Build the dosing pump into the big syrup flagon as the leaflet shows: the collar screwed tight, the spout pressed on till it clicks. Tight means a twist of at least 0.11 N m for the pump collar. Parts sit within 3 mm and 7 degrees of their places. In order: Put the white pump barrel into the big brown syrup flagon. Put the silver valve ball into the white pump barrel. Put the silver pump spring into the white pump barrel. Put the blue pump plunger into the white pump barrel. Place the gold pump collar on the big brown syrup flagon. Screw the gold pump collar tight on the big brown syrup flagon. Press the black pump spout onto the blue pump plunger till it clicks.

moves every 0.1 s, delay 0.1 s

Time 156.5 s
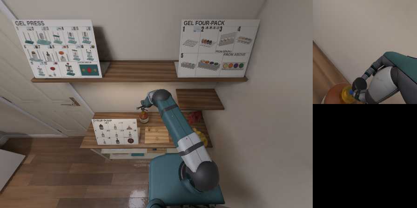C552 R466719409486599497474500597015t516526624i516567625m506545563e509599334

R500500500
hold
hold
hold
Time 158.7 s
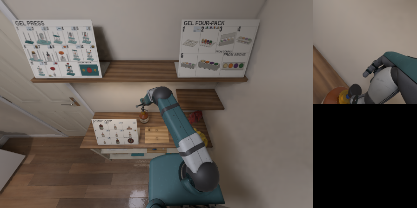C552 R466710409486599497474499596032t515514625i515579625m506543574e509593333

R510471482
R515485473
R515495472
R511499479
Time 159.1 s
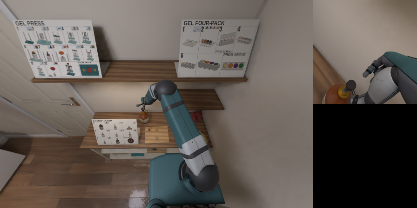C552 R471700400486599497474499597032t515514625i515579625m506543574e512580328

R506500489
R502501495
R500500499
hold
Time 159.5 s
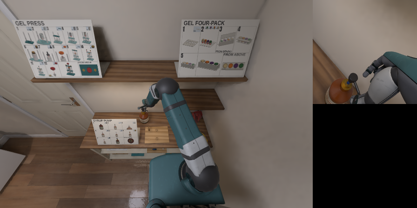C552 R473700396486599497474499597032t515514625i515579625m506543574e513576326

hold
hold
hold
hold
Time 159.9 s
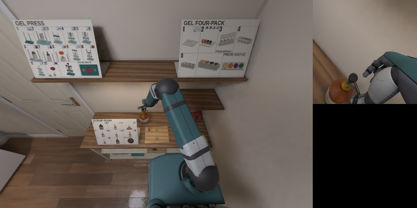C552 R473700396486599497474499597032t515514625i515579625m506543574e513576326

hold
hold
hold
hold
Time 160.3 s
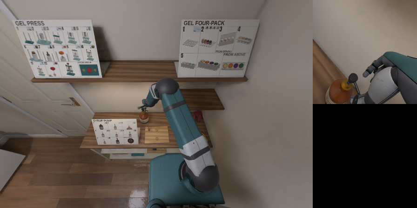C552 R473700396486599497474499597032t515514625i515579625m506543574e513576326

done
